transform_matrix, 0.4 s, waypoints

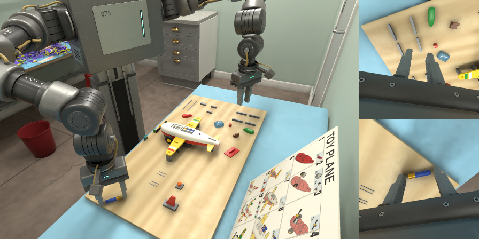R 536 -310 832, 0 -1 -100, -30 -95 1, 55. L 524 262 919, 0 0 -100, -12 -99 0, 27. Camera 986 -390 1364, -67 49 -56, 62 79 -4
right matrix: 0.955 -0.298 -0.002 0.536 -0.298 -0.955 -0.009 -0.310 0.001 0.010 -1.000 0.832; gripper: 0.055
left matrix: 0.992 -0.124 -0.001 0.524 -0.124 -0.992 -0.004 0.262 -0.001 0.004 -1.000 0.919; gripper: 0.027

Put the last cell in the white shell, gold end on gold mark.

right matrix: 0.955 -0.298 -0.001 0.537 -0.298 -0.955 -0.009 -0.310 0.001 0.009 -1.000 0.831; gripper: 0.035
